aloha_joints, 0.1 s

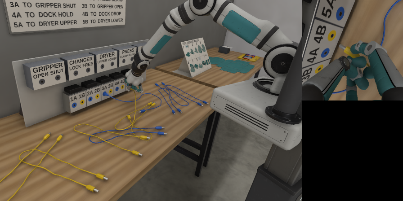R joints -21 58 85 -66 18 -85, 758 191 81, 55 -10 -83, -81 21 -56, 29, tips 0 29 98, 10 -7 145, 16 22 108, -10 7 145, 14 5 119. Torso joints 784. Base. Camera -252 791 593, 71 -54 -45, -57 -82 9
[-0.365, 1.006, 1.475, -1.146, 0.321, -1.491, 0.19, 0.000, 0.029, 0.098, 0.010, -0.007, 0.145, 0.016, 0.022, 0.108, -0.010, 0.007, 0.145, 0.014, 0.005, 0.119, 0.784, 0.000, 0.000, 0.000]

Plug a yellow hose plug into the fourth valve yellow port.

[-0.355, 1.075, 1.370, -1.080, 0.330, -1.580, 0.16, 0.000, 0.028, 0.100, -0.007, 0.003, 0.133, 0.016, 0.022, 0.108, 0.004, -0.006, 0.133, 0.016, 0.005, 0.116, 0.784, 0.000, 0.000, 0.000]
